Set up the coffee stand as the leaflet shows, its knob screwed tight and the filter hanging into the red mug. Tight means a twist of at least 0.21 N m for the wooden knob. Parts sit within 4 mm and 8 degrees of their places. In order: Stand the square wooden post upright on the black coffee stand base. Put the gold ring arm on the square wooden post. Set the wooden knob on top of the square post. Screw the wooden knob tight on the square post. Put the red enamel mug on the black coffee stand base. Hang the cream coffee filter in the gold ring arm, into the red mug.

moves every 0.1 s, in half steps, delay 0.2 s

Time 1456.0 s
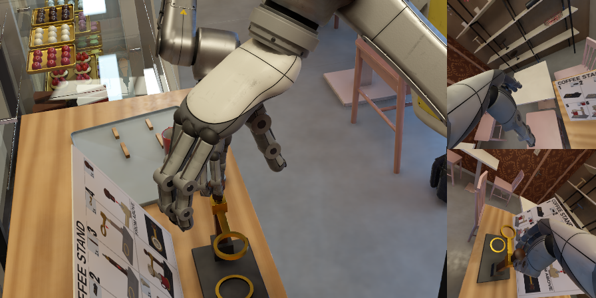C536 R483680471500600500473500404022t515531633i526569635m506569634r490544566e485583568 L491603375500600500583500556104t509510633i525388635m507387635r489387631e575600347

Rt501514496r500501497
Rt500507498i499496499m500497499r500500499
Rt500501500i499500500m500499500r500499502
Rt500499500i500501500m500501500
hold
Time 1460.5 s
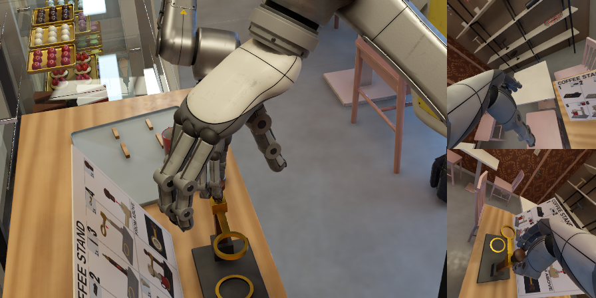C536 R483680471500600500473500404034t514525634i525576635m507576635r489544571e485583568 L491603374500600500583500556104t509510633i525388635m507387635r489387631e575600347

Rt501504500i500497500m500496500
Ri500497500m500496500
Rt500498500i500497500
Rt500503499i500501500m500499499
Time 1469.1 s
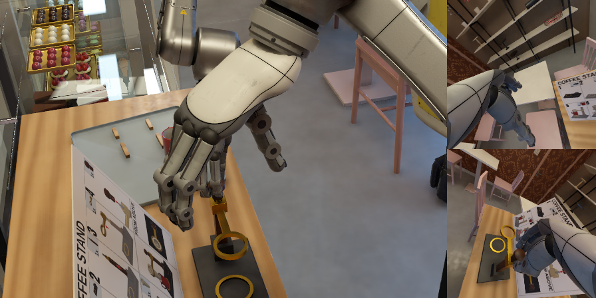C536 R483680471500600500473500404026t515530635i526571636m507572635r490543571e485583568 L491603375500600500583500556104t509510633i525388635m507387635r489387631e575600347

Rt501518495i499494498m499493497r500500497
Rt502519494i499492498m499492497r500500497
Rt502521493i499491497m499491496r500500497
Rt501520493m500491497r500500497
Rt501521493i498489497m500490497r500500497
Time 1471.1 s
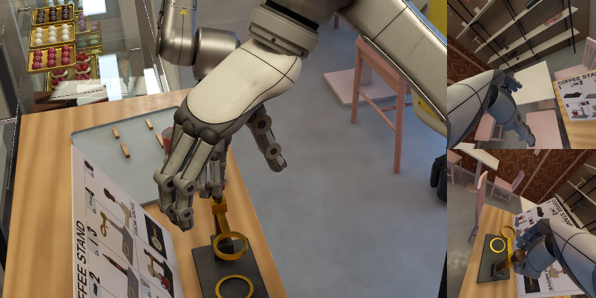C536 R483680471500600500473500404032t515527633i526574635m506575635r490544566e485583568 L491603374500600500583500556104t509510633i525388635m507387635r489387631e575600347

Ri500501501r500500502
Rt500502500i500498500m501497500
Rt501505500i500494500m501496500
Rm500496500
Rt501504500i500495500m500496500
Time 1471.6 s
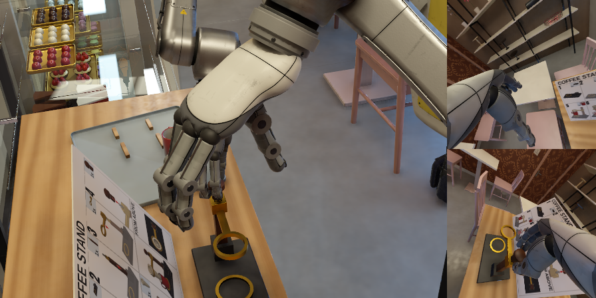C536 R483680471500600500473500404033t515526634i526575635m507575635r490544571e485583568 L491603374500600500583500556104t509510633i525388635m507387635r489387631e575600347

Rt500501500i500497500m500496500
Rt500505499i500497499m500498499
Rt501515496i499493498m499495498r500500497
Rt502523492i498490496m499491496
Rt502522493r500500497
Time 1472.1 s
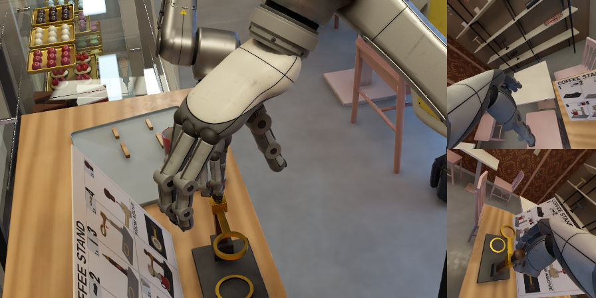C536 R483680471500600500473500404024t515530634i526569635m507571635r490544571e485583568 L491603374500600500583500556104t509510633i525388635m507387635r489387631e575600347

Rt501515496i499492498m500493498r500500497
Rt501514496r500500497
Rt501515496r500500497
Rt501514496m500494498r500501497
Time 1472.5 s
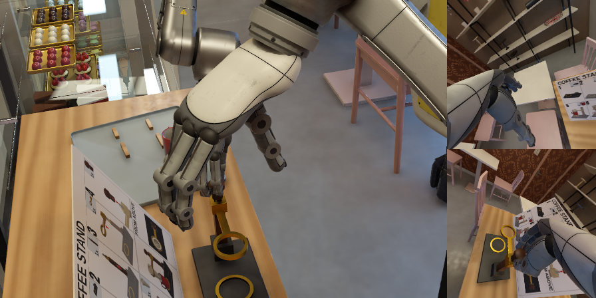C536 R483680471500600500473500404022t516532634i525569635m506570634r490544567e485583568 L491603375500600500583500556104t509510633i525388635m507387635r489387631e575600347

Rt500507498i499496499m500497499r500500499
Rt500501500i500501500m499500500r500500502
Rt500499500m500501500
Ri500501500m500501500
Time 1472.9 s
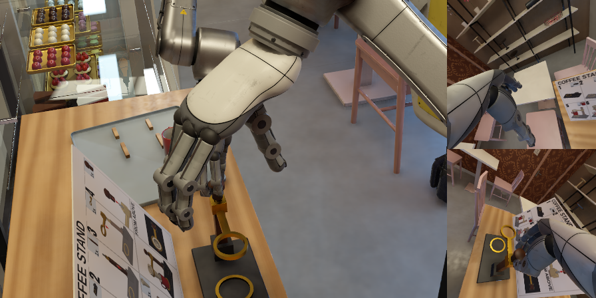C536 R483680471500600500473500404023t515530634i526569635m506570635r490544564e485583568 L491603374500600500583500556104t509510633i525388635m507387635r489387631e575600347

Ri500501500m501501500
Rt500499500i500502500m500502500
Rt499496500i500505500m500505500
Rt499495500i500505500m500505500r500499502
Ri500504500r500499504
Rt500499500
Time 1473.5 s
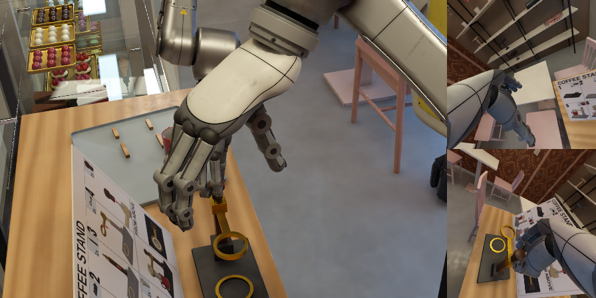C536 R483680471500600500473500404031t515527634i526573635m506575635r490544566e485583568 L491603374500600500583500556104t509510633i525388635m507387635r489387631e575600347

Rr500500503
hold
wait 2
Rt500503500i500497500m500497500
Rt501504500i500495500m500496500
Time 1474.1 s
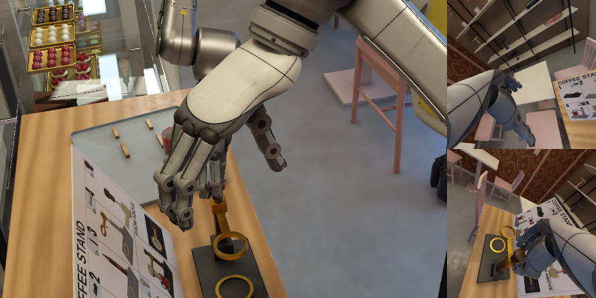C536 R483680471500600500473500404035t514525634i526576635m506577635r490543571e485583568 L491603374500600500583500556104t509510633i525388635m507387635r489387631e575600347

Rt501504500m500496500
Rt501504500i500495500m500496500
Rm500496500
Rt500499500i499500500m501500500
Rt500508498i499497499m500497499r500500499
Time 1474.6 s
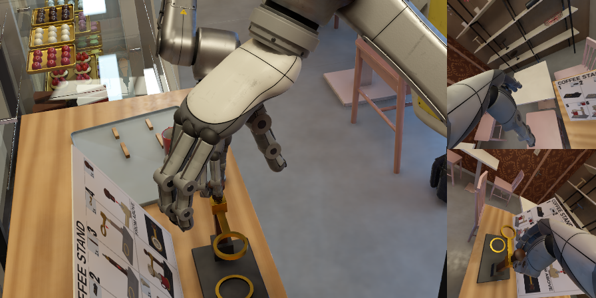C536 R483680471500600500473500404026t515529634i526570635m506572635r490543571e485583568 L491603375500600500583500556104t509510633i525388635m507387635r489387631e575600347

Rt501517495i499492497m500493497r500500497
Rt502523493i499489497m499490496
Rt502521493r500500497
Rt502522493i498489497m500490496r500500497
Rt502522493r500500497
Rt502521493r500500497
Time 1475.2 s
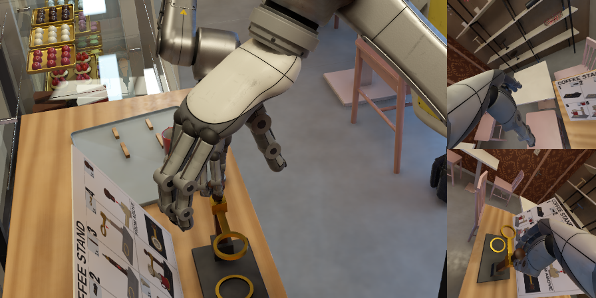C536 R483680471500600500473500404021t516532633i526569635m506570634r490543568e485583568 L491603375500600500583500556104t509510633i525388635m507387635r489387631e575600347

Rt501520494m499491497r500501497
Rt501519494i498490497r500501497
Rt501510498i499495499m500496499r500500499
Rt500501500i501500500m501500500r500499502
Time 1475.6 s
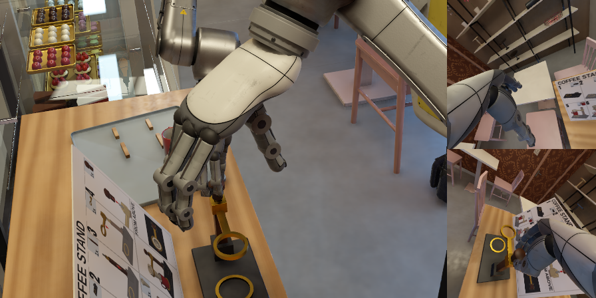C536 R483680471500600500473500404022t516532634i526569635m507570634r490543564e485583568 L491603375500600500583500556104t509510633i525388635m507387635r489387631e575600347

Rt500499500i500501500m501501500
hold
Ri499501500m500501500
Rt500500499i500501500m500501500
Rt499496500i500505500m500505500
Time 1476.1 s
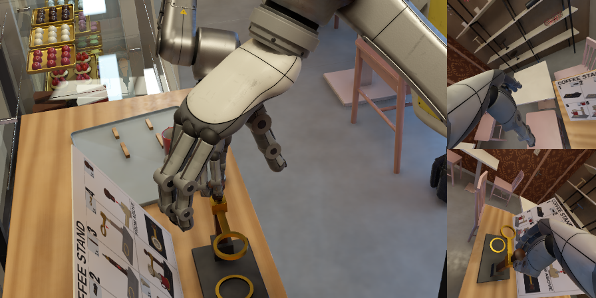C536 R483680471500600500473500404026t515529634i525571635m507572635r490543565e485583568 L491603374500600500583500556104t509510633i525388635m507387635r489387631e575600347

Rt499495500i500506500m500506500r500500503
Rm500504500r500500505
Rt500498500
Rr500500503
hold
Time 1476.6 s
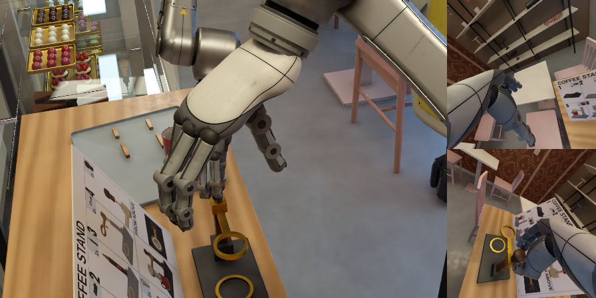C536 R483680471500600500473500404036t514525634i526576635m507577635r490543569e485583568 L491603374500600500583500556104t509510633i525388635m507387635r489387631e575600347

Rr500500501
hold
Rt500502500i500497500m500497500
Rt501504500i500495500m500495500
Ri500495500
Rt500503500i500495500m500495500
Rt500502501m500496500
